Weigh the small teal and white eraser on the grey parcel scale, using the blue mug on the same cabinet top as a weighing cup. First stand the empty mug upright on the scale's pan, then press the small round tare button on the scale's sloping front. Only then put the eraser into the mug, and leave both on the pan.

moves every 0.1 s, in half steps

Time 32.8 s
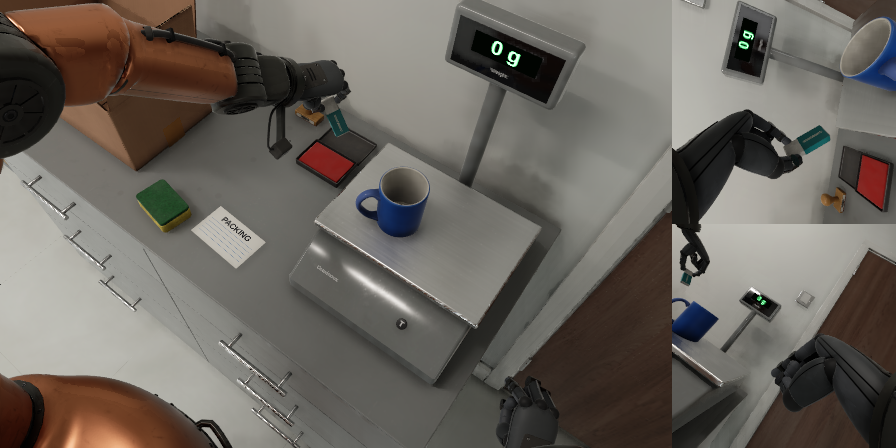C556 R559667302510558581532421552000t518537568i515540605m505536563r492533556e533588255 L502644403507588547409525466008t513475604i513446605m505462553r492464547e438564325

L554484457524526516500
L551490456523526515500
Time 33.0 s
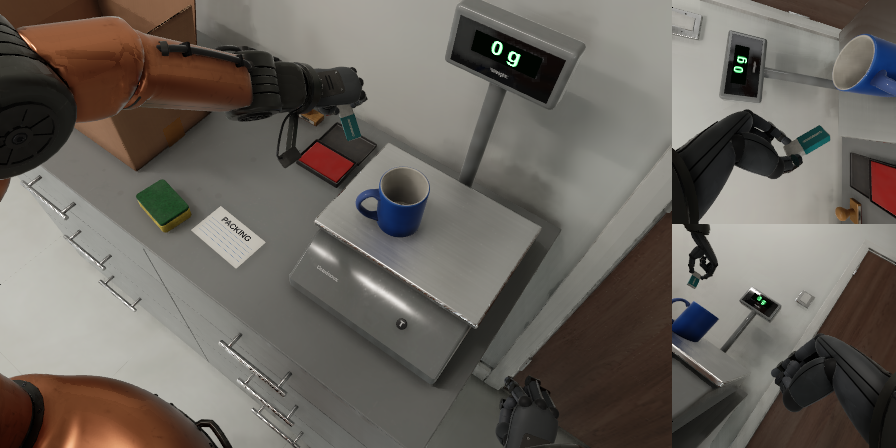C556 R559667302510558581532421552000t518537568i515540605m505536563r492533556e533588255 L508642399506584554405522477008t513475604i513446605m505462553r492464547e441564321

L550496454524526514500
L549500453525526515500
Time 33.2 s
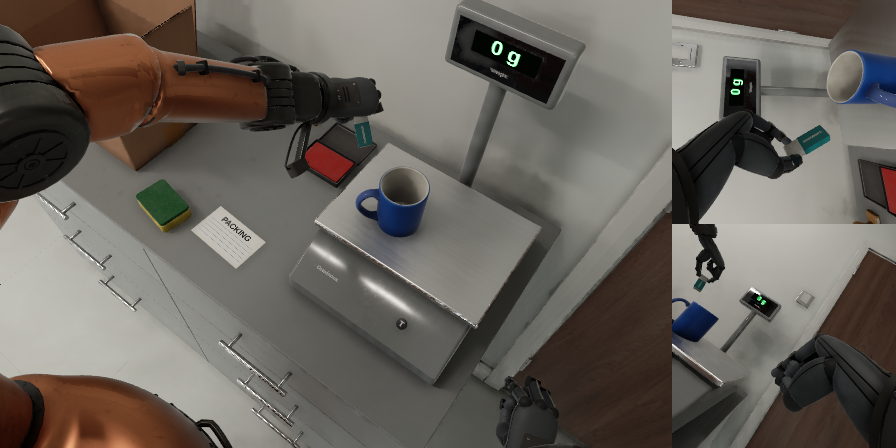C556 R559667302510558581532421552000t518537568i515540605m505536563r492533556e533588255 L512641395507581559403519485008t513475604i513446605m505462553r492464547e445566316

L552498451524526516500e536518451
L553498452524526516500e532518456
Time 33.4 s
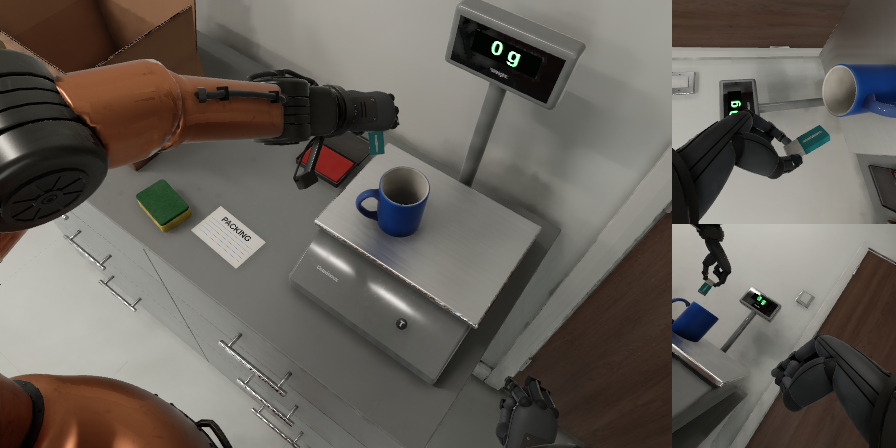C556 R559667302510558581532421552000t518537568i515540605m505536563r492533556e533588255 L519641389509574566401512499008t513475604i513446605m505462553r492464547e449567311

L550502454523526515500
L545510457522524513500
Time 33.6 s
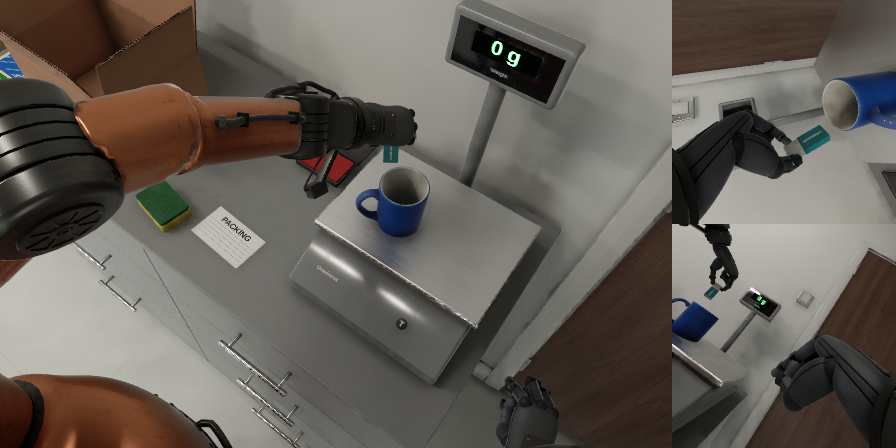C556 R559667302510558581532421552000t518537568i515540605m505536563r492533556e533588255 L525641385511569571401506510008t513475604i513446605m505462553r492464547e452569307

L535534468515516510500
L525558479508508505500
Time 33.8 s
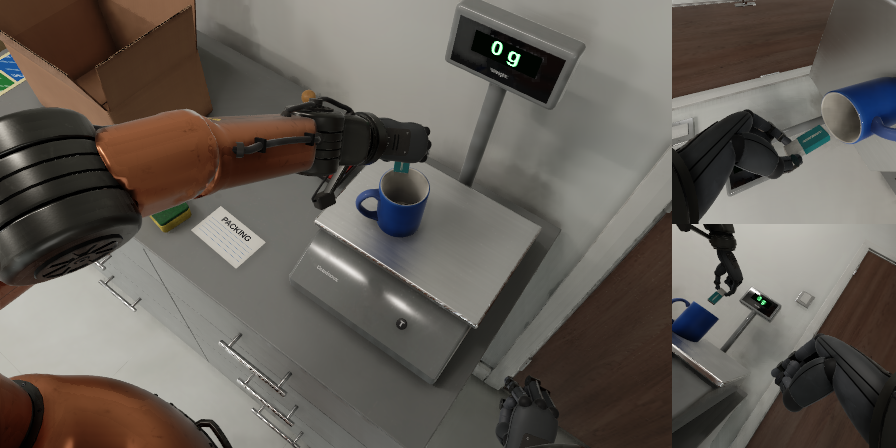C556 R559667302510558581532421552000t518537568i515540605m505536563r492533556e533588255 L529644381513565575401501517008t513475604i513446605m505462553r492464547e455573303

L513568490
L505566497
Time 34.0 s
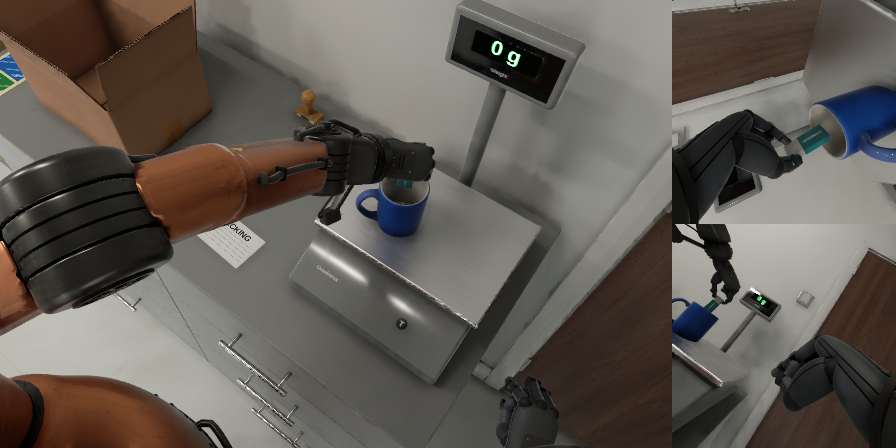C556 R559667302510558581532421552000t518537568i515540605m505536563r492533556e533588255 L531652380514564575402500518008t513475604i513446605m505462553r492464547e460579301

L499556498
L496546500
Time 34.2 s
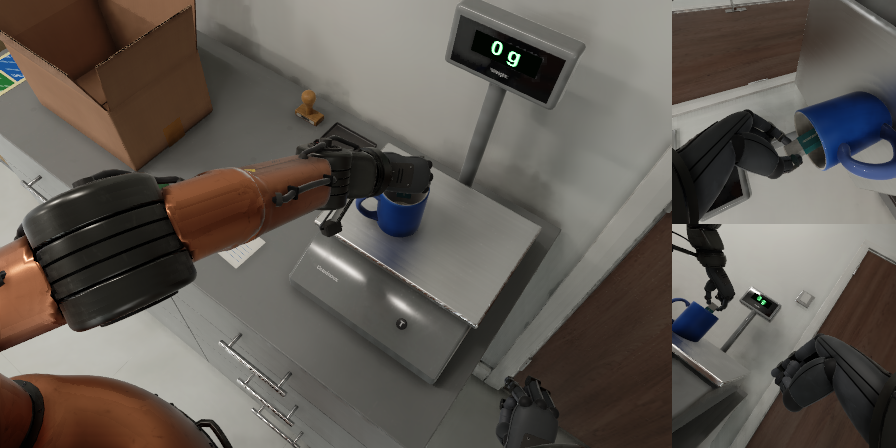C556 R559667302510558581532421552000t518537568i515540605m505536563r492533556e533588255 L531657380514564575402500518008t513475604i513446605m505462553r492464547e463584300

L497534499
L500524500
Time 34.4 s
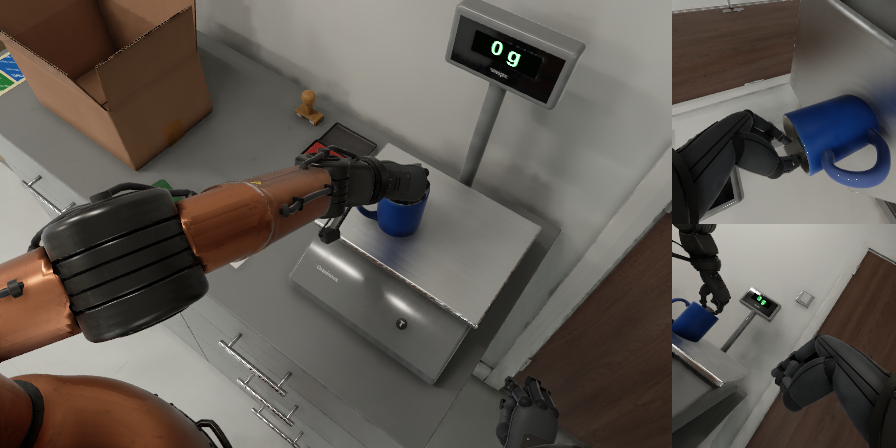C556 R559667302510558581532421552000t518537568i515540605m505536563r492533556e533588255 L530662380514564575402500518008t513475604i513446605m505462553r492464547e464587300

L500512500
hold
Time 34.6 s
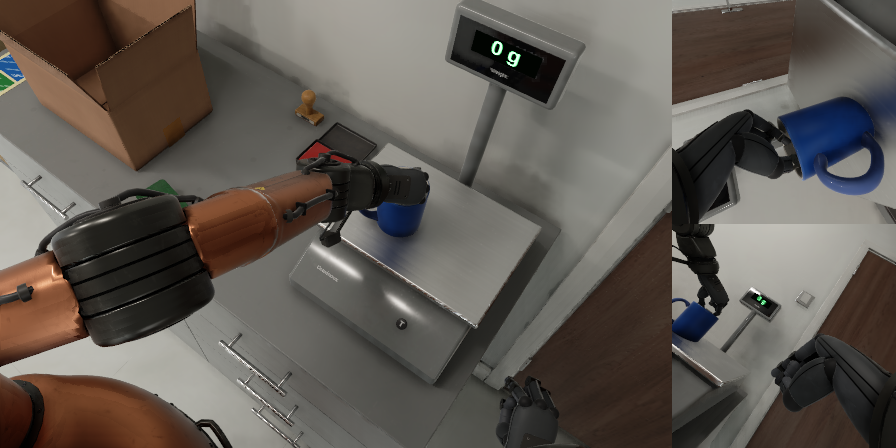C556 R559667302510558581532421552000t518537568i515540605m505536563r492533556e533588255 L531664380514564575402500518008t513475604i513446605m505462553r492464547e465588300

hold
hold
Lt500492498i501508498
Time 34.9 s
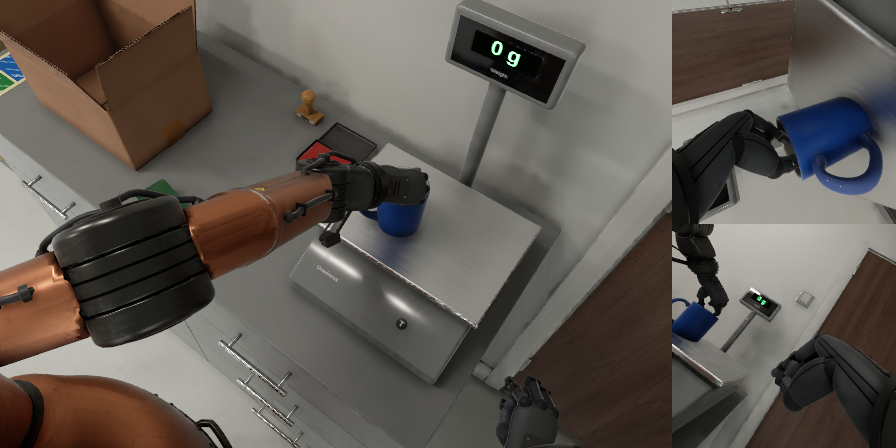C556 R559667302510558581532421552000t518537568i515540605m505536563r492533556e533588255 L531664380514564575402500518008t513475604i513446605m505462553r492464547e465588300

Lt501500500i500501500
Lt500502500i500498500
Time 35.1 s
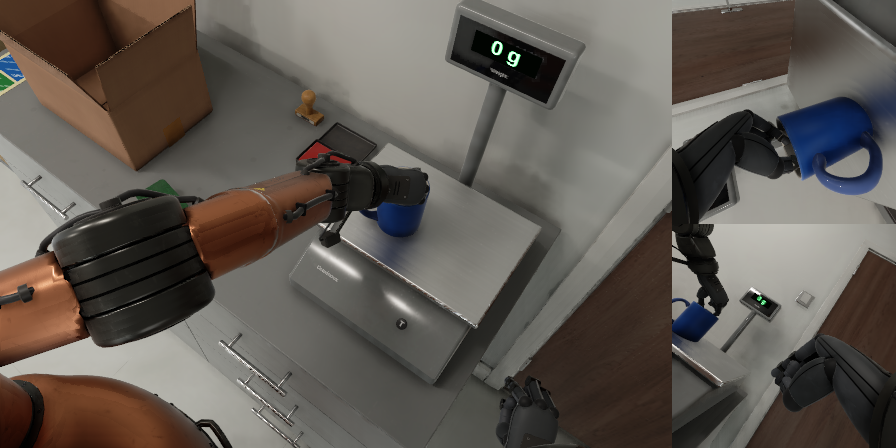C556 R559667302510558581532421552000t518537568i515540605m505536563r492533556e533588255 L531664380514564575402500518010t513476604i512445605m505462553r492464547e465588300

Lt500504500i500496500
hold
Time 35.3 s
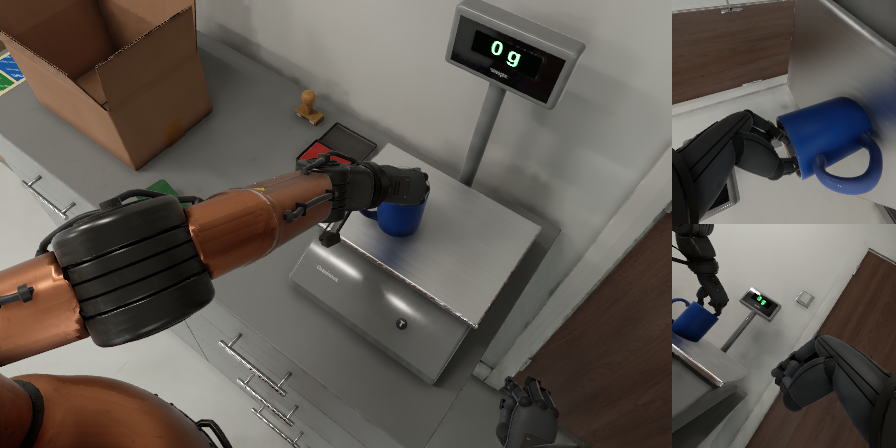C556 R559667302510558581532421552000t518537568i515540605m505536563r492533556e533588255 L531664380514564575402500518013t513478604i513443605m505462553r492464547e465588300

hold
Lt500502500m500501504r500501504
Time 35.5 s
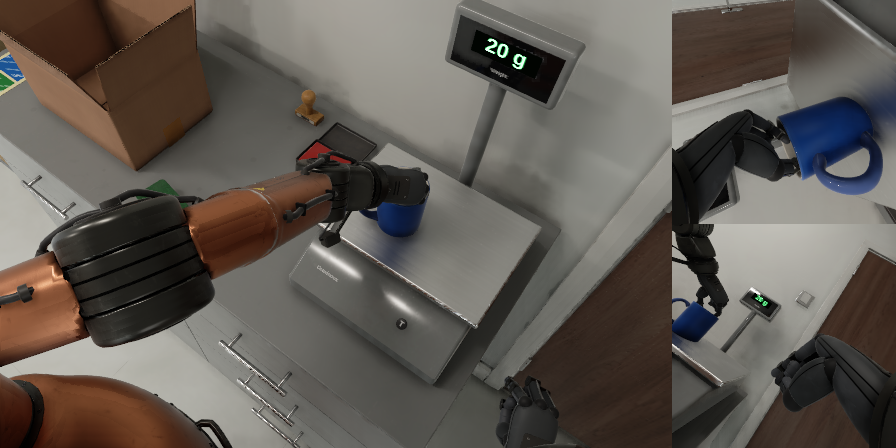C556 R559667302510558581532421552000t518537568i515540605m505536563r492533556e533588255 L531664380514564575402500518015t513479604i512441605m505462553r492464547e465588300

Lm500502506
L500492500i500499500m500501506r500501504
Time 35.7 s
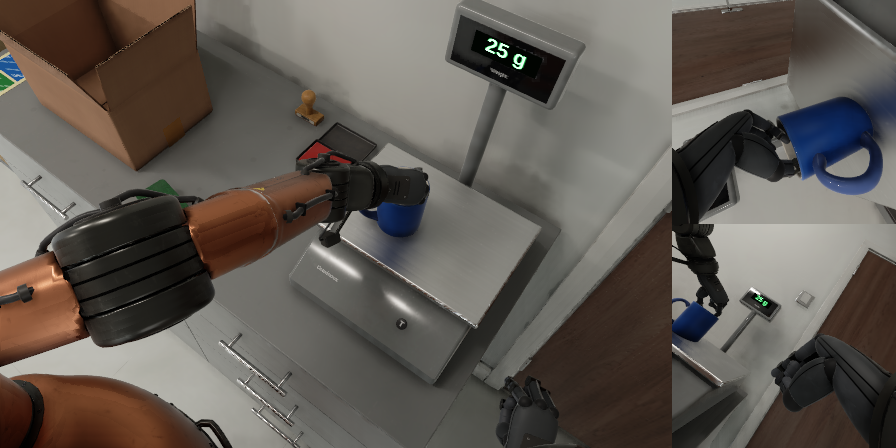C556 R559667302510558581532421552000t518537568i515540605m505536563r492533556e533588255 L531663380514564575402500518015t513480604i513441605m505464557r492465550e465588300

L500480500m500500505r500501505
L500466500m500500504
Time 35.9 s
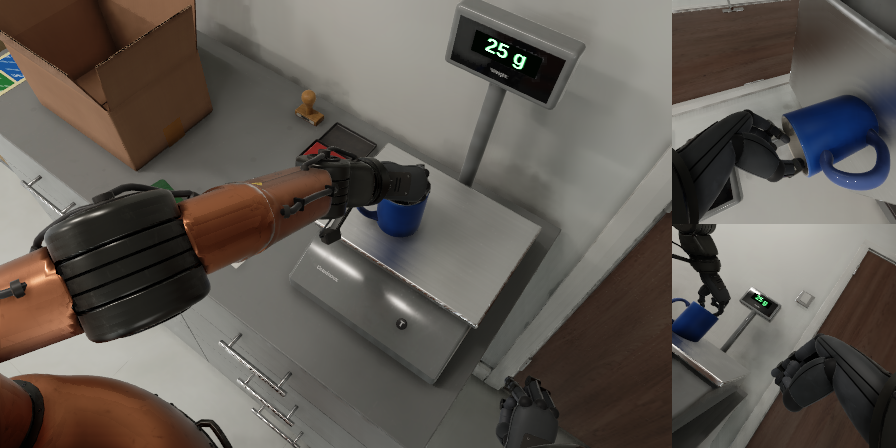C556 R559667302510558581532421552000t518537568i515540605m505536563r492533556e533588255 L531661380514564575402501518016t513481604i513440605m505464560r492466553e464586300

L499456498m500500502r500500503
L498450501m500500501r500500502e482466501
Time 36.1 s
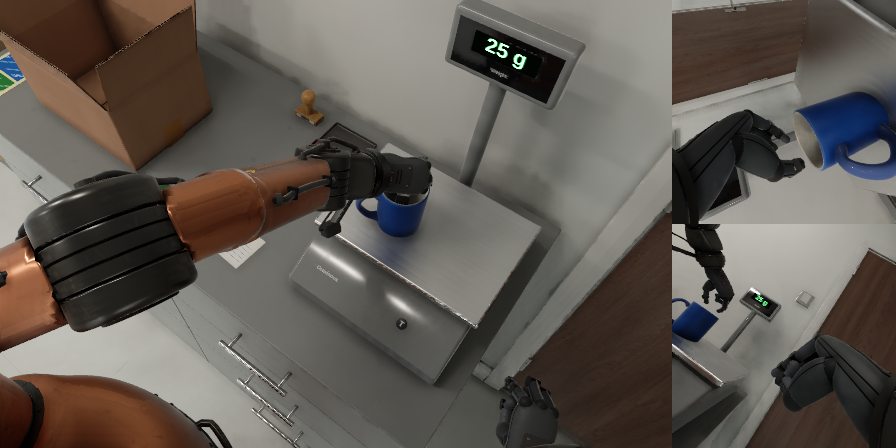C556 R559667302510558581532421552000t518537568i515540605m505536563r492533556e533588255 L531656380514564575402501518016t513481604i513440605m506464561r492466555e462583301

L499450503e480468505
L499462503e482474508
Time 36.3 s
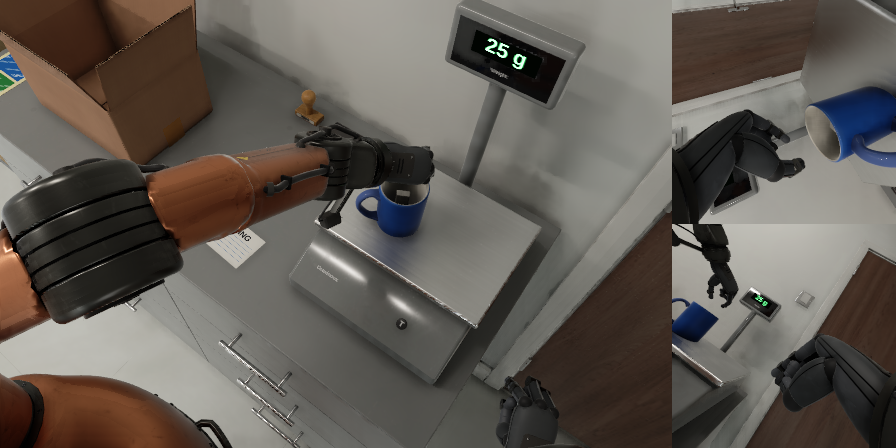C556 R559667302510558581532421552000t518537568i515540605m505536563r492533556e533588255 L531652380514564575402500518016t513481604i513440605m506464562r492466555e460579301

L499482503
hold
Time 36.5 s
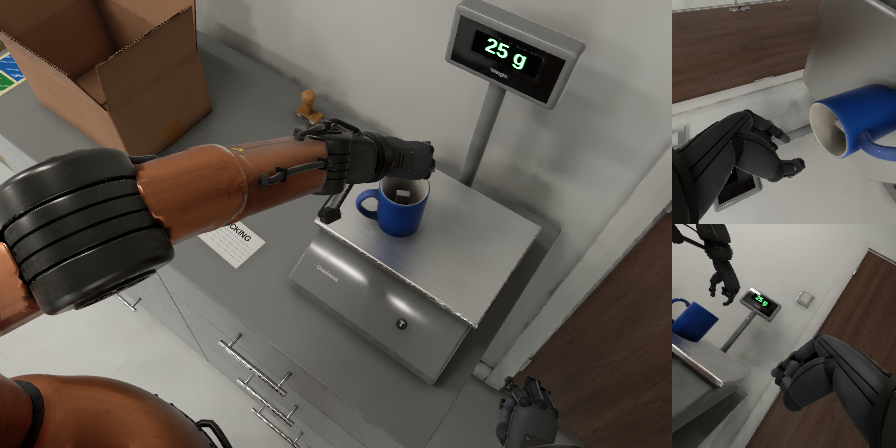C556 R559667302510558581532421552000t518537568i515540605m505536563r492533556e533588255 L530650381514564575402500518016t513481604i513440605m506464562r492466555e459578302

Lm500500501
hold
L496486500t500512500i500488500
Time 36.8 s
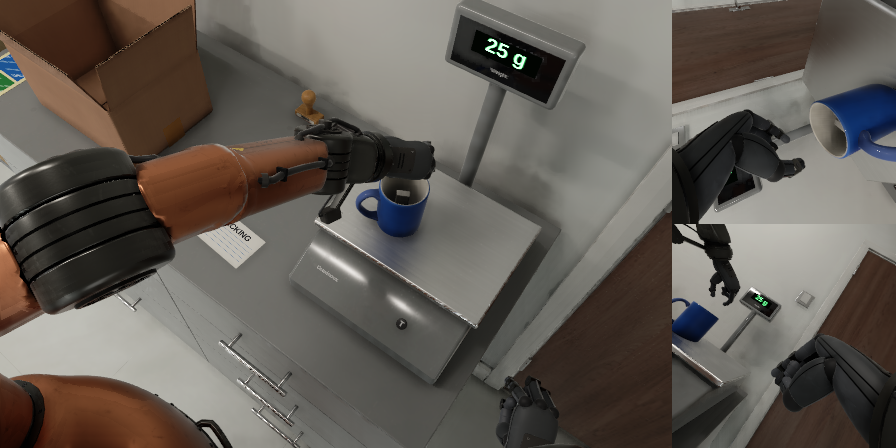C556 R559667302510558581532421552000t518537568i515540605m505536563r492533556e533588255 L531650381514564575402500518016t513481604i513440605m506464562r492466555e459578302

L492464502501500502500t500524500i500477500
L474450506t500525499i500476499
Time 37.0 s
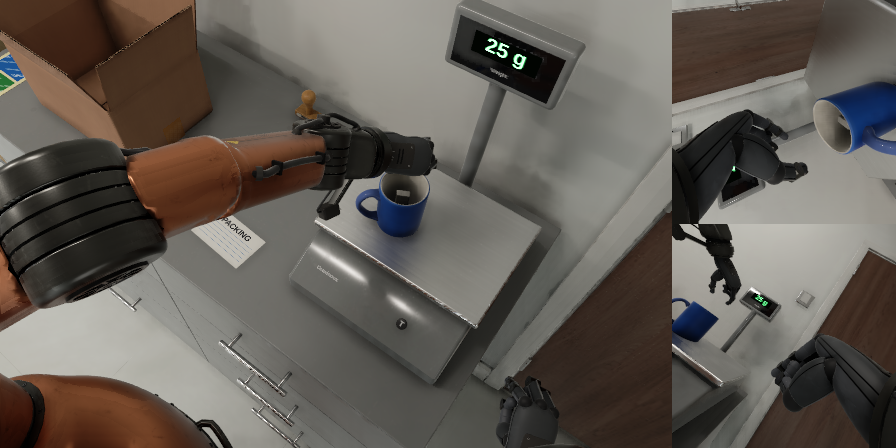C556 R559667302510558581532421552000t518537568i515540605m505536563r492533556e533588255 L530648381514564575402500518025t513487605i512433606m506464562r492466556e457575302

L446448511t500519498i500483498
L426458513
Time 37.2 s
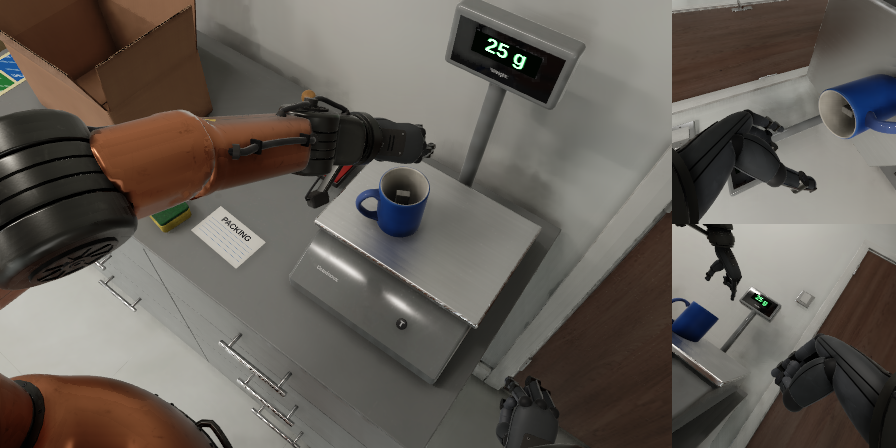C556 R559667302510558581532421552000t518537568i515540605m505536563r492533556e533588255 L525641382513564576402500518054t513506604i512414605m506464562r492466556e452569303

L415472513
L414484511
